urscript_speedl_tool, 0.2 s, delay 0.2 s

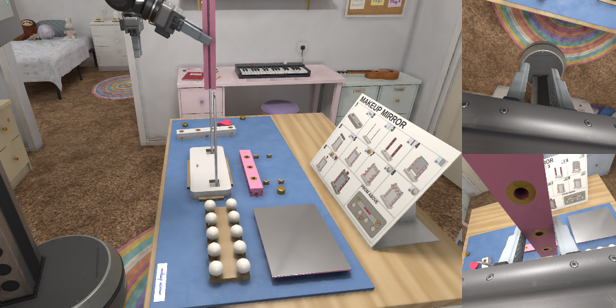R -62 118 804, 86 51 10, 10 3 -99, 40. L -333 221 1154, 0 100 0, 11 0 -99, 30. Base. Camera 1386, 0 48 88, 100 0 0

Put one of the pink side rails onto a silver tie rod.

speedl(in_tool([-0.004, 0.000, -0.001, -0.01, 0.01, -0.01]), a=5) # right
rq_move(186) # right
speedl(in_tool([0.000, 0.000, 0.000, 0.00, 0.00, 0.00]), a=5) # left
rq_move(186) # left
set_base([0.000, 0.000, 0.00])
